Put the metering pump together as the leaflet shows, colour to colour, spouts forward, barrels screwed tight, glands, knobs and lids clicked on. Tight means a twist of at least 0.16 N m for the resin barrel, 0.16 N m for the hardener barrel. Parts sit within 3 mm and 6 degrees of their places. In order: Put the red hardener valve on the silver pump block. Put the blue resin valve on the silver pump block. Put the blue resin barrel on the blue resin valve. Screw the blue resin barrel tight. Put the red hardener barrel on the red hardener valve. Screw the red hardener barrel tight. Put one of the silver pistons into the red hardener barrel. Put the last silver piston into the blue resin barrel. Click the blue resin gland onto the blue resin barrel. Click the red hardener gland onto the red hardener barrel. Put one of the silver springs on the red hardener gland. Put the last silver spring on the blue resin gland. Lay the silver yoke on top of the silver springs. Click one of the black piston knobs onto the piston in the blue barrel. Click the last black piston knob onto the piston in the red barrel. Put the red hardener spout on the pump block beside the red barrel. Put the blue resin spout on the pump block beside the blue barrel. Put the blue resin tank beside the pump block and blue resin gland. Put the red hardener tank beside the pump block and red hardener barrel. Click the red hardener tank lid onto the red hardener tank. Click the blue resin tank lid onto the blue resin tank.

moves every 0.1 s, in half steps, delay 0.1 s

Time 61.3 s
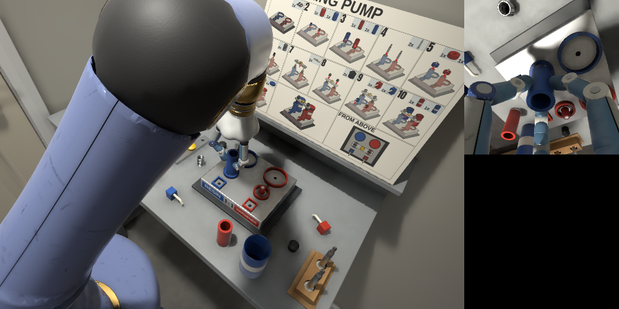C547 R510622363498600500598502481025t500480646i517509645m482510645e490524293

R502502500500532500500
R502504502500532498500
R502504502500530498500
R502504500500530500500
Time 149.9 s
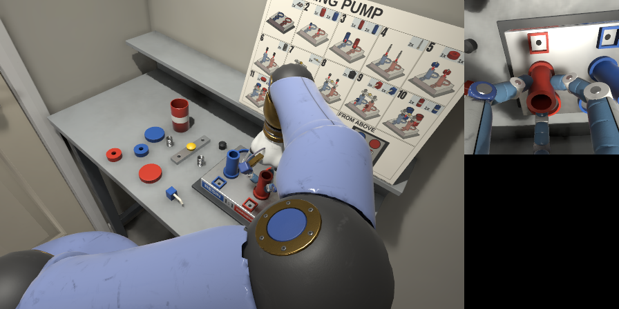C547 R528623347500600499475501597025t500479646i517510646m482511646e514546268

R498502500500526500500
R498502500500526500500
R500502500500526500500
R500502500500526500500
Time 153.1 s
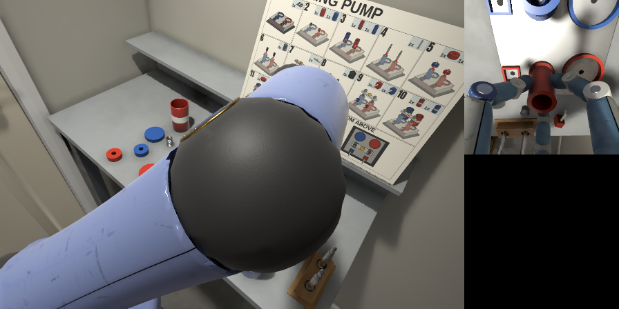C547 R528624347499600500595501531025t500480646i519509646m484512645e503532275

Rm518482487
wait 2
R500500500500502500500
R500500500500504500500i474491486m518481487
R500500500500506500500
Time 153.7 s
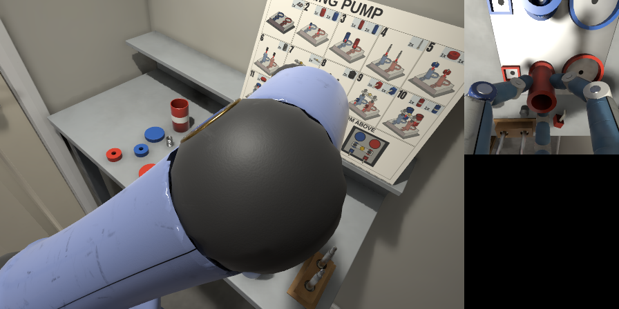C547 R528624347499600500594501533025t500480646i518509646m483512645e503532275

R500500500500506500500
hold
hold
hold
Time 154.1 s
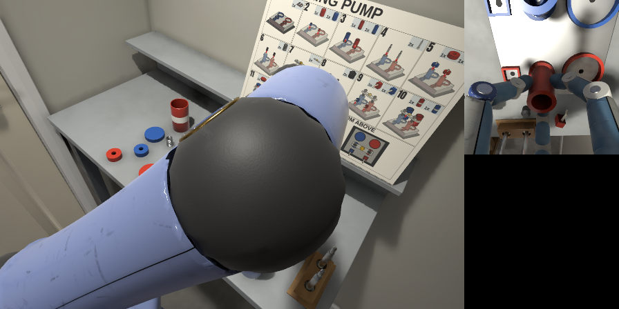C547 R528624347499600500595501530025t500480646i518509646m483512645e503532275

Ri474492485m517480487
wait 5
R500502500
hold
hold
R500502500500506500500
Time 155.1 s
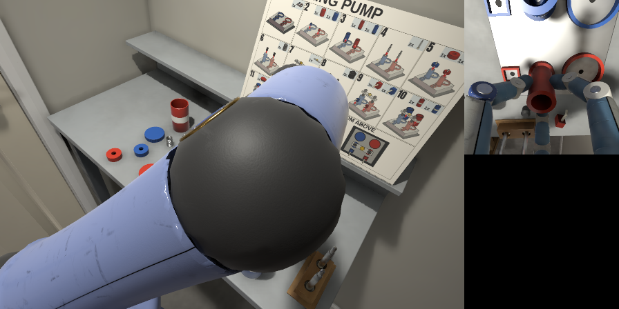C547 R528624347499600500595501531025t500480646i518509646m483511645e503532275

R500502500500508500500t501518491i474493486m517480487
R500502500500508500500
R500500500500508500500
hold
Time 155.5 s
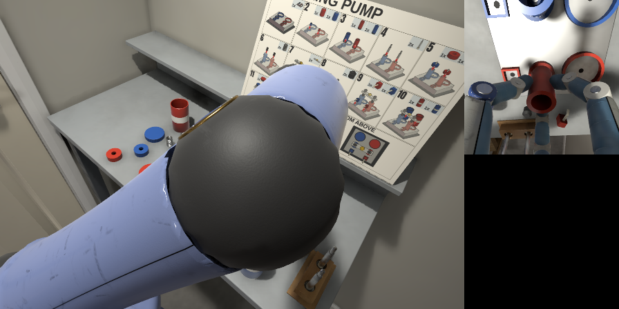C547 R528624347499600500596501527025t500480646i518509646m483511645e503532276

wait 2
Rt500510496i486496494m510491494
Rt500499500i499500500m501500500
Ri501500500m499500500
R500502500t500498500i501501500m498500500
Rt500498500i501501500m498500500
Rt500498500i501502500m498501500
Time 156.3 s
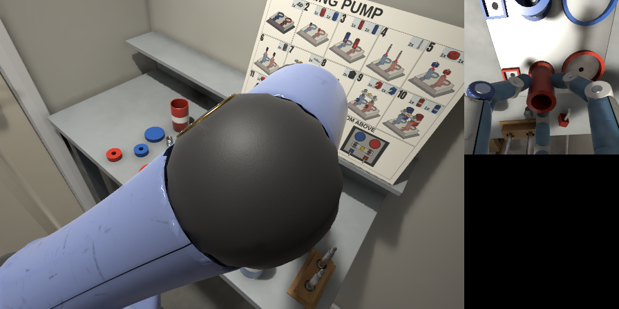C547 R528624347499600500597501525029t500477646i520510646m481513646e503532276

Rt500493500i507505500m493503500
hold
hold
Rt500498500i502502500
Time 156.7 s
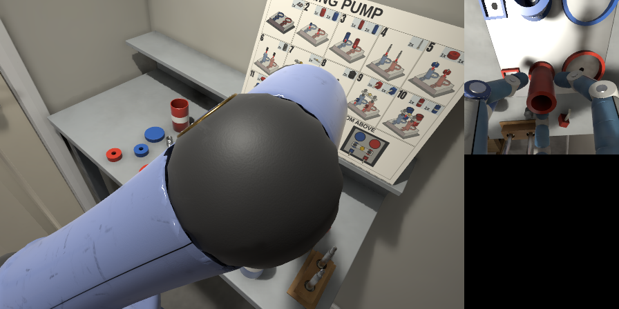C547 R528624347499600500597501525041t500472646i525514646m476515646e503532276

hold
hold
R500494500m499500501
R500486500
R498474500
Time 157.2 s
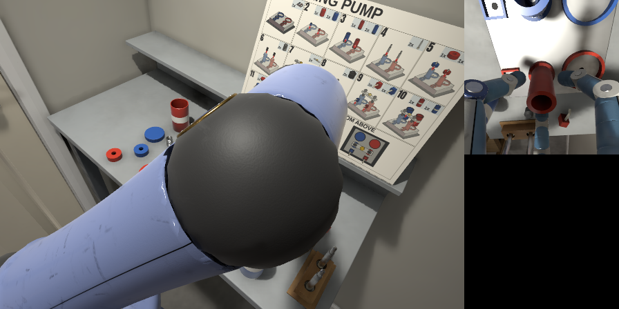C547 R528623347499600500597501525045t500470646i527515646m474516646e503531276

R498462500
R503448496500502500500
R508440489498506500500
R520450471500512500500
